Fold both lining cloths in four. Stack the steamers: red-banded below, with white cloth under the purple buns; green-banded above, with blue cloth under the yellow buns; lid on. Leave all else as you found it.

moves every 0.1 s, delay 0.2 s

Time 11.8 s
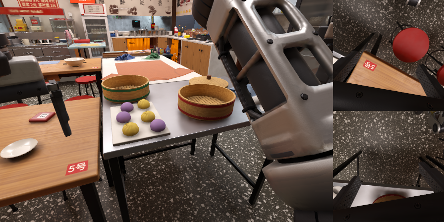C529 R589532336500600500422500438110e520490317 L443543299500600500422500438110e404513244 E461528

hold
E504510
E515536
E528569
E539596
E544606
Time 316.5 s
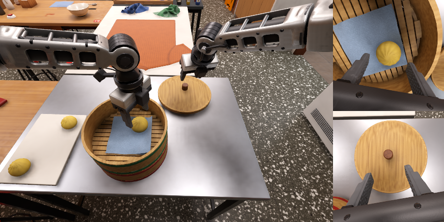C551 R524598374491590543598499521060e574521302 L477599327500600500552500585070e411529302 E502550

L480483492500504500500
L477485491500504500500
L480489492500503500500
L485492494500502500503
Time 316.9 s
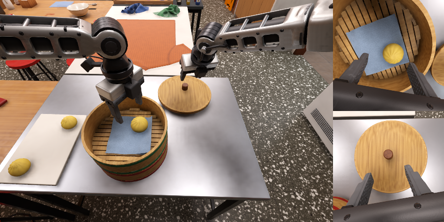C551 R524598374491590543598499521060e574521302 L471591325500600500557500582074e405525299 E502550

L492496497
L497499499500500500497
L500500500
hold
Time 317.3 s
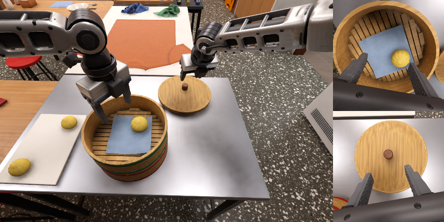C551 R524598374491590543598499521060e574521302 L465587322501600500559500580077e398524294 E502550

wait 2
L492500497
L483500494499501500503
L474500492e480496482
L469500490500502500497e475498476
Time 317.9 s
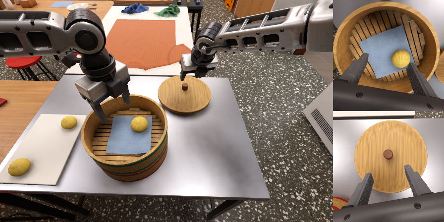C551 R524598374491590543598499521060e573521302 L463587322501600500559500581074e397524293 E502550

L464500488e473501471
L461500487500501501500
L460500488500502501500
L460500488
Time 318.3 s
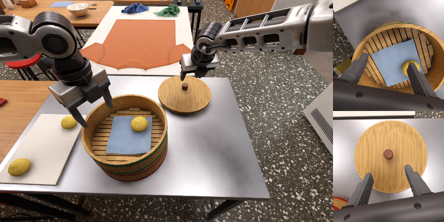C551 R524598374491590543598499521060e574521302 L450587318501600500561500579074e387523283 E502550

L461500488500501500500
L462500488500502500500
L461502488
L460505488499502500500
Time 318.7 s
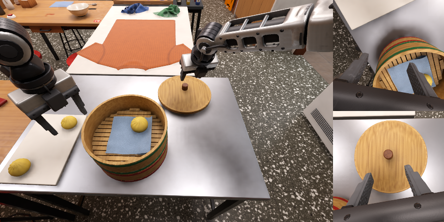C551 R524598374491590543598499521060e574521302 L433587313500600500563500578074e376526268 E502550

L458509488
L457512488500502501500
L458516489
L460518489500502500500
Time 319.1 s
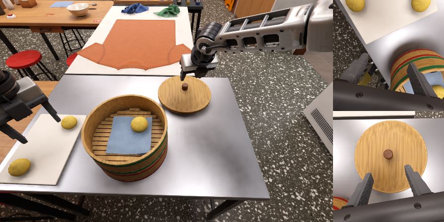C551 R524598374491590543598499521060e574521302 L415589307501600499565500576074e371528251 E502550

L462520490500502500500
L464521491
L469522492500502501500
L474521493
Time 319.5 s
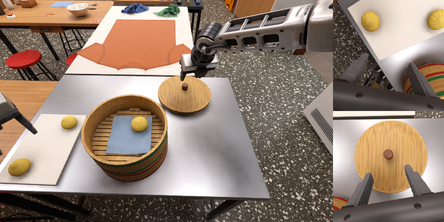C551 R524598374491590543598499521060e574521302 L398597303501600500567500574074e369530238 E502550

L478522494500501500500
L482523496
L485524497
L489522498
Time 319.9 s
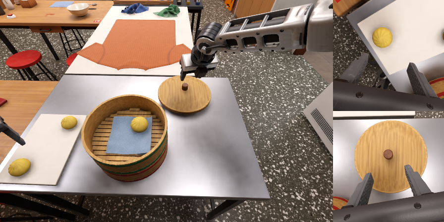C551 R524598374491590543598499521060e574521302 L386606300500600499569500572074e369530233 E502550

L492518498
L495514498
L498508499
hold
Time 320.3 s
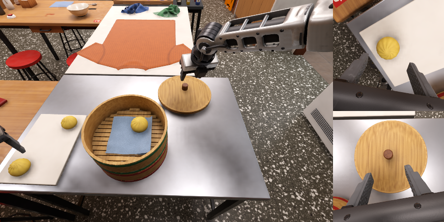C551 R524598374491590543598499521060e574521302 L381616299500600499569500572074e369530235 E502550

hold
hold
L500503500
L500507501
L500511501
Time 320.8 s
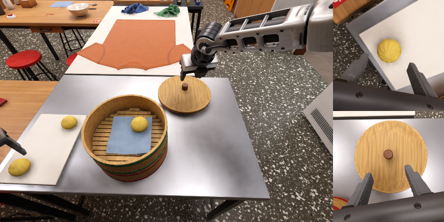C551 R524598374491590543598499521060e574521302 L380618298500600499569500572074e369530235 E502550

L499514501
L499516500
L499517500
L499517501
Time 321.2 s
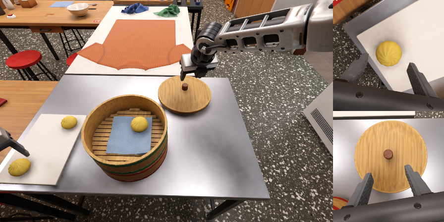C551 R524598374491590543598499521060e574521302 L380622299500600499569500572074e369531238 E502550

L500516501
L500512500
L499508500
L500504500
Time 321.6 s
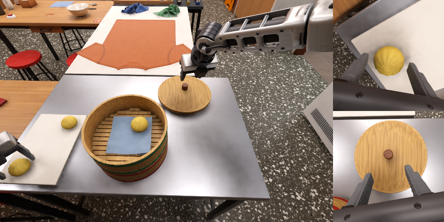C551 R524598374491590543598499521060e574521302 L380630299500600499569500572074e369532242 E502550

hold
L500500500
hold
L500500500500500500497
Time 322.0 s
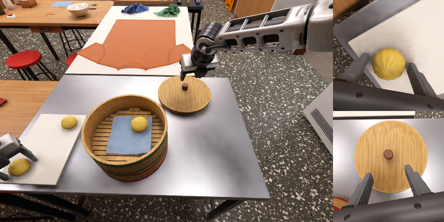C551 R524598374491590543598499521060e574521302 L380632299500600499569500572074e369532244 E502550

L500500500500500500496
hold
L500500500500500500497
hold
L500500500500500500497
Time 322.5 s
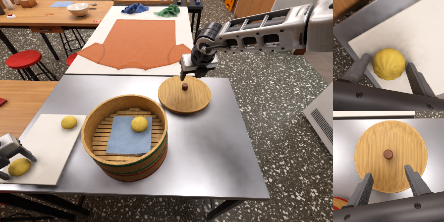C551 R524598374491590543598499521060e574521302 L380632299500600499569500572070e369532244 E502550

hold
L500500500500500500497
hold
L500500500500500500497
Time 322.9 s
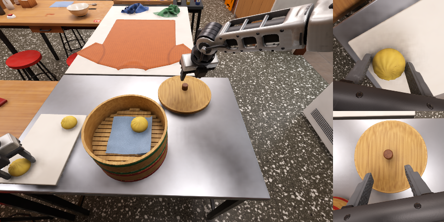C551 R524598374491590543598499521060e574521302 L380632299500600499569500572064e369532244 E502550

hold
L500500500500500500497
hold
L500500500500500500497
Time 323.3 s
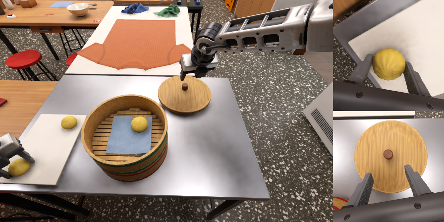C551 R524598374491590543598499521060e574521302 L380632299500600499569500572058e369532244 E502550

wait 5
L500500500500500500497
L500500500500500500496
L500500500500500500509
L500500500500500500497
L500500500500500500496
L500500500500500500509
L500500500500500500497
L500500500500500500496
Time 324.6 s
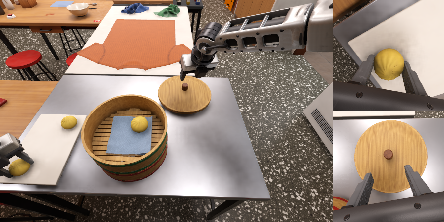C551 R524598374491590543598499521060e574521302 L380632299500600499569500572050e369532244 E502550

L500500500500500500509
L500500500500500500497
L500499500
L500495500500500500509
L500490500
L501484500500500500497
L502479501500500500509
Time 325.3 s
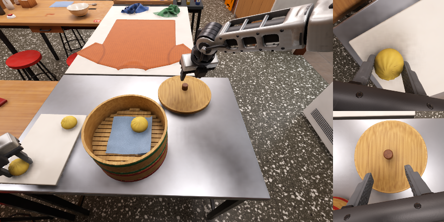C551 R524598374491590543598499521060e574521302 L380630299500600499569500572049e369532243 E502550

L503474500
L505470500
L511467501500501500500
L517466502
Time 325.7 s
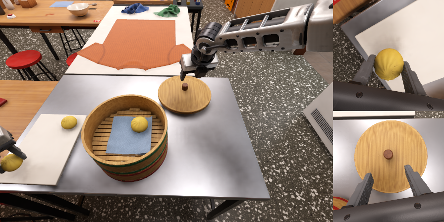C551 R524598374491590543598499521060e574521302 L381621299500600500569500572049e369531238 E502550

L523465503500502500500
L527466503
L530469504499502500500
L531473504
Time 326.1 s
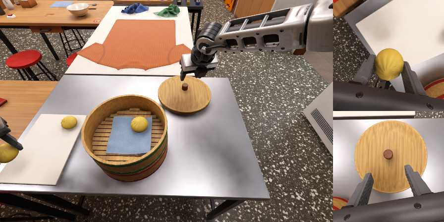C551 R524598374491590543598499521060e574521302 L389605300500600500571500571049e369529234 E502550

L533475504500502499500
L535476504500503499500
L538478505
L540480506500502500500
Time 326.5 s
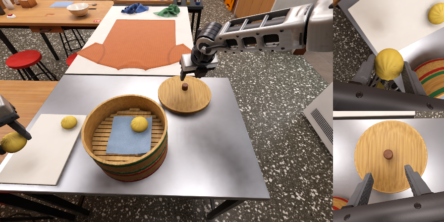C551 R524598374491590543598499521060e574521302 L403593301500600500573500569049e369529237 E502550

L542484505500503500500
L542488505500503500500
Re500500500 L542493506500503500500e510495539
L542497506500503499500e513494539
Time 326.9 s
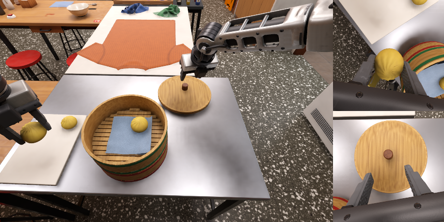C551 R524598374491590543598499521060e574521302 L420586303500600500575500566049e370529249 E502550

L543499506500503499500e517495541
L544500506500503500500
L544500507500504500500
L543500507500504499500
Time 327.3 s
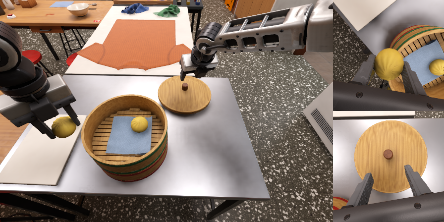C551 R524598374491590543598499521060e574521302 L439584306500600500578500563049e376527267 E502550

L542501506500503499500
L540503505500503500500
L540509505500503500500
L539516505e532506529
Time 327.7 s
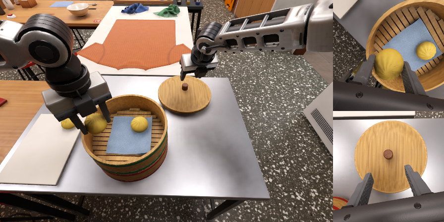C551 R524598374491590543598499521060e574521302 L457585308500600499581501558049e387527284 E502550

L533522504500502499500e529508522
L526524503e523509516
L516525502e514512509
L508524501
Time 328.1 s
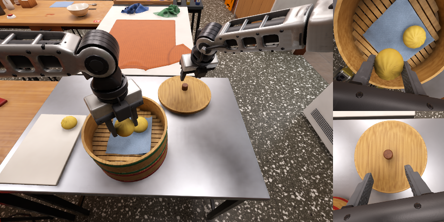C551 R524599374491590543598499521060e574521302 L473592310500600499583501556049e401530296 E502550

L504524500
L502523500
L501520500
L500517500
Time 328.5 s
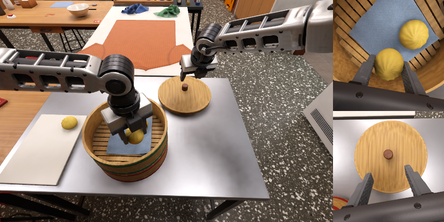C551 R524599374491590543598499521060e574521302 L477603311500600499583500556049e406536299 E502550

L500514500
L500511500
L500507500
L500504500
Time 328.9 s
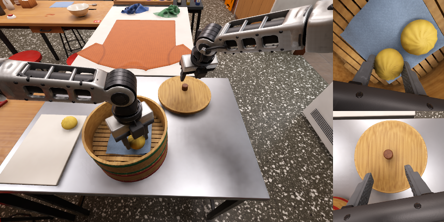C551 R524599374491590543598499521060e574521302 L477611311500600499583500556049e407540299 E502550

L500502500
hold
hold
L500500500500501500521
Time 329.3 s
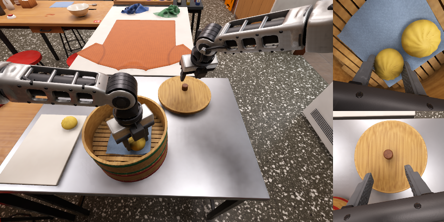C551 R524599374491590543598499521060e574521302 L477612311500600499583500556049e407541299 E502550

hold
hold
hold
hold
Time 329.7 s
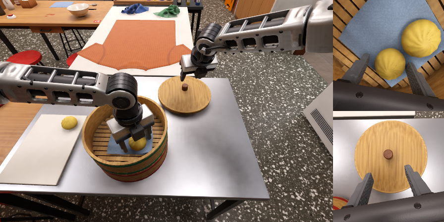C551 R524599374491590543598499521060e574521302 L477612311500600499584500555070e407541299 E502550

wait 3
L500495500
L500490500
L500485500
L499482500
L500480500
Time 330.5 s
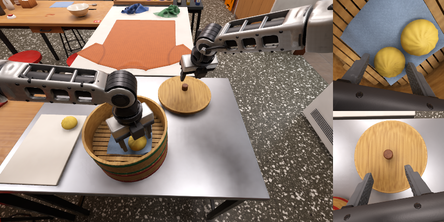C551 R524599374491590543598499521060e574521302 L477610311500600499584500555070e407540299 E502550

L500479500
L500479500500498500500
L498480501500497500504
L492481503500495500500e494486497
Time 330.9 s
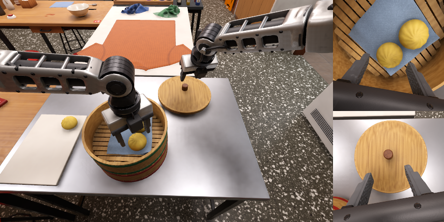C551 R524599374491590543598499521060e574521302 L477602311500600499584500555070e406536299 E502550

L485481506500492500500e488486493
L480483509500492500500
L478485510500493500500
L480489508500494500500
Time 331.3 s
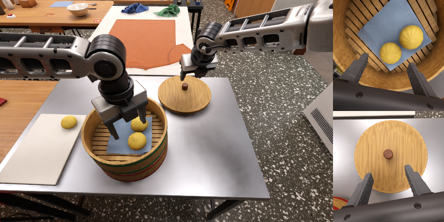C551 R524598374491590543598499521060e574521302 L473592312500600500579500561074e403530298 E502550

L484492506499495501503
L491496504
L498499502500499500497
L500500500
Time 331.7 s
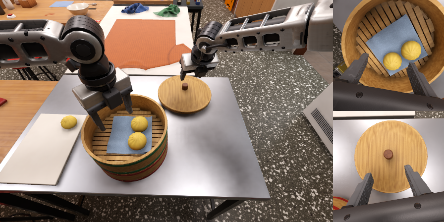C551 R524598374491590543598499521060e574521302 L465587316500600499573500568075e397527293 E502550

hold
hold
hold
L492500503500498500500
L483500507500496500500
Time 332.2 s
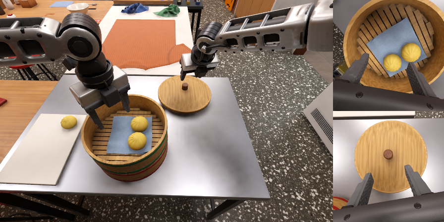C551 R524598374491590543598499521060e574521302 L464587316500600499572500569072e396527293 E502550

L474500511500494500500
L469500513500492500504
L464500514500491500500
L462500515500490500497
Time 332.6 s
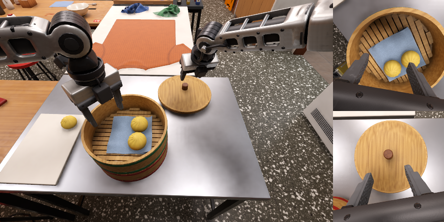C551 R524598374491590543598499521060e574521302 L458587319500600499568500573072e392528289 E502550

L462500516500489500500
L463500516500489501500e489496485
L463502516500490501500
L463504517501491500500
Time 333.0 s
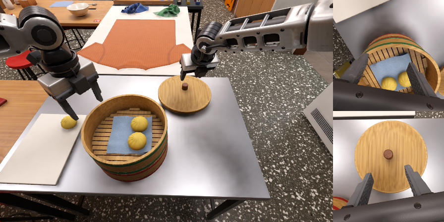C551 R524598374491590543598499521060e574521302 L442587325501600499557500582073e385528281 E502550

L463510517500491500500
L463516518500490500500
L464522517500490501500
L466526516500491501500
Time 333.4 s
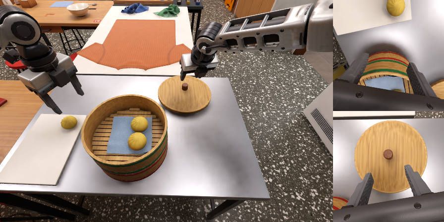C551 R524598374491590543598499521060e574521302 L426589333501600499544500590073e381529276 E502550

L470527514501492500500
L476527511501492500500
L482526508500494501500
L486526506500497501500
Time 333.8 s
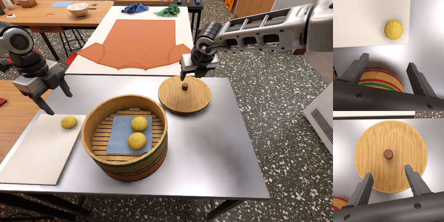C551 R524598374491590543598499521060e574521302 L411600340501600499531500595073e381532276 E502550

L489526505501498500500e503505504
L492524503501498500500
L495519502
L497515501500499500500
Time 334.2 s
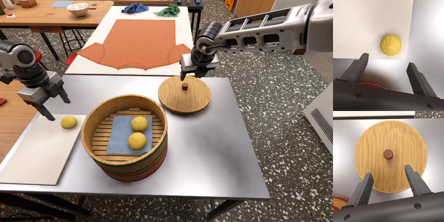C551 R524598374491590543598499521060e574521302 L404611343500600499525501597073e382536277 E502550

L499508501
hold
hold
L500503500
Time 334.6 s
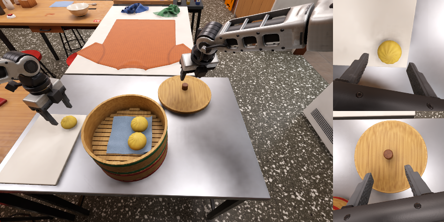C551 R524598374491590543598499521060e574521302 L403618343501600499523500597073e384538279 E502550

L500507500
L500511500
L499514500
L499516500
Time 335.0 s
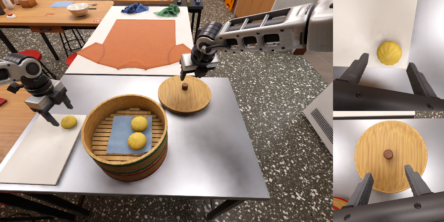C551 R524598374491590543598499521060e574521302 L403620344500600500523500597073e384538279 E502550

L499517500
L500517500
L500515500
L500512500
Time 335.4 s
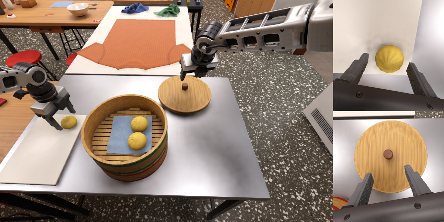C551 R524598374491590543598499521060e574521302 L403627344500600500523500597073e385541280 E502550

L500509501
L500505500
hold
hold
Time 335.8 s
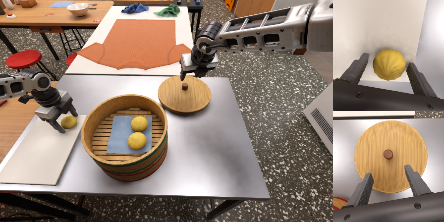C551 R524598374491590543598499521060e574521302 L403632344500600500523500597073e387544281 E502550

hold
L500500500500500500497
L500500500500500500496
hold
L500500500500500500497
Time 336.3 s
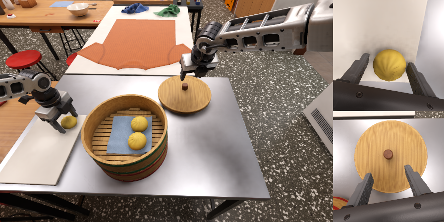C551 R524598374491590543598499521060e574521302 L403632344500600500523500597070e387544281 E502550

hold
L500500500500500500497
hold
L500500500500500500497
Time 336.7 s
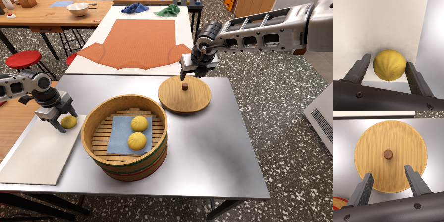C551 R524598374491590543598499521060e574521302 L403632344500600500523500597066e387544281 E502550

hold
L500500500500500500497
hold
L500500500500500500497
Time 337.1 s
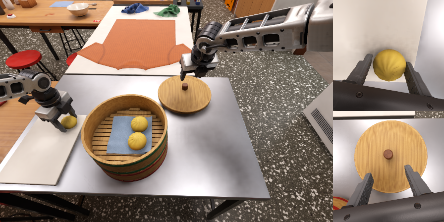C551 R524598374491590543598499521060e574521302 L403632344500600500523500597060e387544281 E502550

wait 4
L500500500500500500497
L500500500500500500496
L500500500500500500509
L500500500500500500497
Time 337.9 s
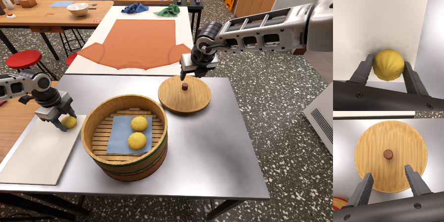C551 R524598374491590543598499521060e574521302 L403632344500600500523500597054e387544281 E502550

L500500500500500500509
hold
L500500500500500500509
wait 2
L500495500
L500490500
L501485500
L501481500
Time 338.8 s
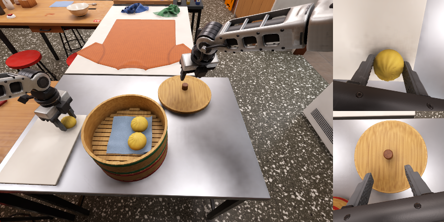C551 R524598374491590543598499521060e574521302 L402630344500600500523500597052e387544281 E502550

L501476500
L501472500
L503468499e495485497
L505465498500499500500
